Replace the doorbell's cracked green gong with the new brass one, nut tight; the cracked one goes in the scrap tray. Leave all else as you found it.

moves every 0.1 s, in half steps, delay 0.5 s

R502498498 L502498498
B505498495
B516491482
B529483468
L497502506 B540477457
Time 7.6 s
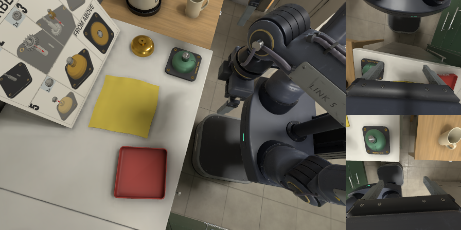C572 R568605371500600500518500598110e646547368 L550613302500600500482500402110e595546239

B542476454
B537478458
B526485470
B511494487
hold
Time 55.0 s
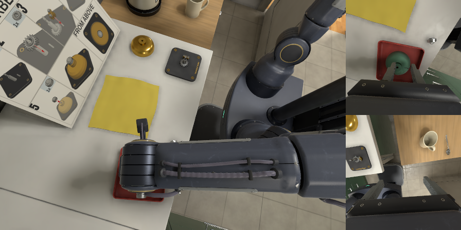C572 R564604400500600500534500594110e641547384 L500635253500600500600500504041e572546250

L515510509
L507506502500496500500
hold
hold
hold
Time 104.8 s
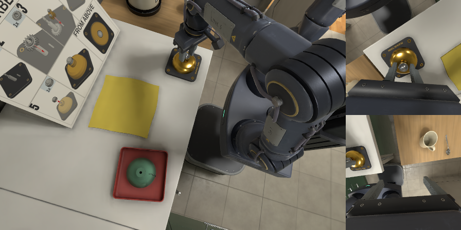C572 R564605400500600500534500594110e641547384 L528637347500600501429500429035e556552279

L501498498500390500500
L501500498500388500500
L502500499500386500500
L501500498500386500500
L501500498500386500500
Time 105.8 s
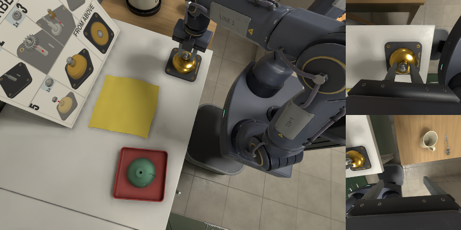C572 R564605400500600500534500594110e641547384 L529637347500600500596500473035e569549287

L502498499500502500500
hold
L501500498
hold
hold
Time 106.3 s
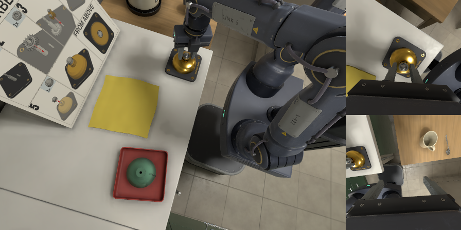C572 R564605400500600500534500594110e641547384 L529637347500600500599500513035e573548289

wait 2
L501500498500544500500
L501500498500588500500
L501500498500606500500
L501500498500610500500
L501502498500614500500
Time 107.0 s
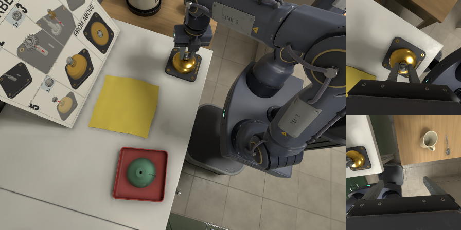C572 R564605400500600500534500594110e641547384 L529637347500600500599500513025e573548289

L501502498500612500500
L501500498502610499500
L501500498502612499500
L501500498500612500500
L501500498501612502500
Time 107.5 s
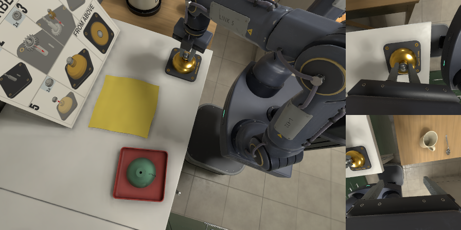C572 R564605400500600500534500594110e641547384 L529637347500600500576500435025e566549285

L501500498500612500500
L501500498500612500500
L501500498500612500500
L501498498500612500500
L501498496500612500500
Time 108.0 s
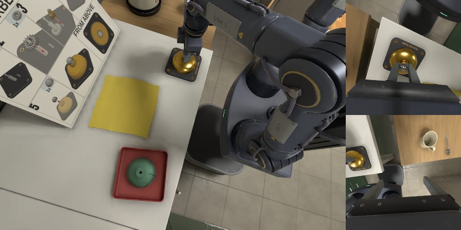C572 R564605400500600500534500594110e641547384 L528637347500600500492500400025e561550282

L501498496500610500500
L501498498500608500500
L501498498500604500500
L501498498500590500500
L501498498500576500500
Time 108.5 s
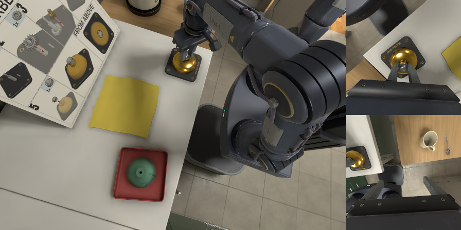C572 R564605400500600500534500594110e641547384 L528637347500600500410500457025e555552278

L501500496500566500500
L501500498500556500500
L501500498500546500500
L502500499500536500500
L501500498500522500500
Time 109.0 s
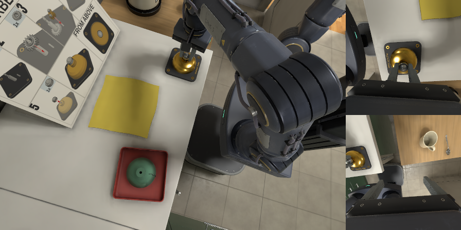C572 R564605400500600500534500594110e641547384 L528637347500600500413500549025e549555275

L501502498500510500500
hold
L503502497500504500500
hold
hold
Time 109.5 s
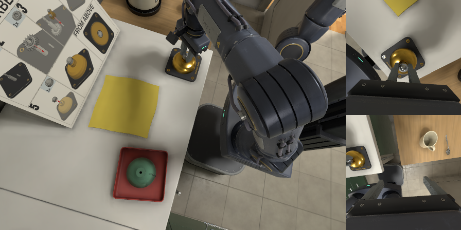C572 R564605400500600500534500594110e641547384 L528637347500600500447500585025e546557274

L501498498500500500500
hold
hold
hold
L501498498500500500514
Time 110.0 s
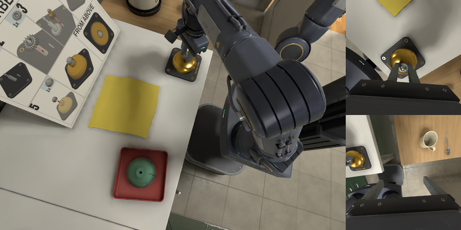C572 R564605400500600500534500594110e641547384 L528637347500600500449500586024e546557274

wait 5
L502498499500500500540
L502486499500500500540
L503466497500500500540
L506438492502500499540
L510416483500500500532
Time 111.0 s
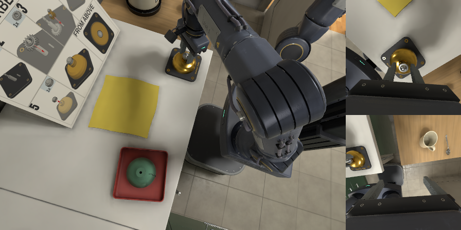C572 R564605400500600500534500594110e641547384 L528637347500600500449500586038e546557274

L519420462
L532436442
L536464431
L532488434500500500500
L524498448
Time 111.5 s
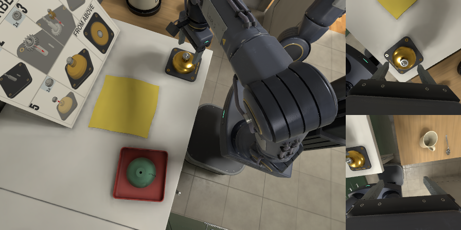C572 R564605400500600500534500594110e641547384 L529628346501600501449500586078e548555272

L516498465
L510496481
L506498492
hold
hold
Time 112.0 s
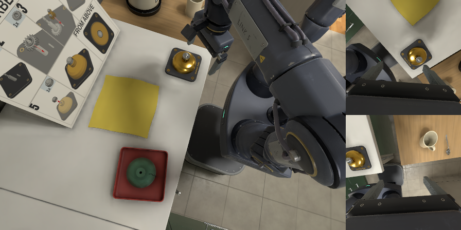C572 R564604400500600500534500594110e641547384 L536616331500600500449500586110e559549258

L501498498
hold
hold
hold
hold
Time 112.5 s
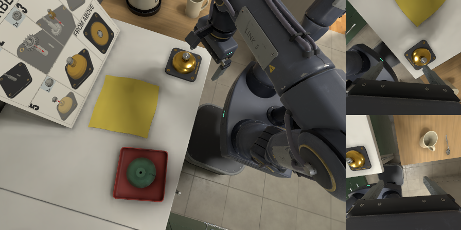C572 R564605400500600500534500594110e640547384 L538616328500600500449500586110e562549254

hold
hold
hold
hold
hold
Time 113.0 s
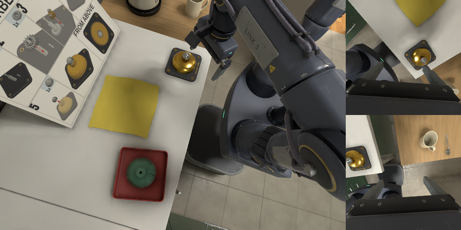C572 R564605400500600500534500594110e641547384 L538616328500600500449500586110e562549254

hold
hold
hold
hold
hold
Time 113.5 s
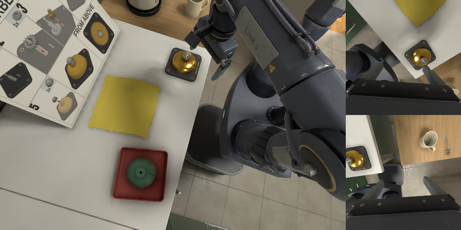C572 R564605400500600500534500594110e641547384 L538616328500600500449500586110e562549254

done
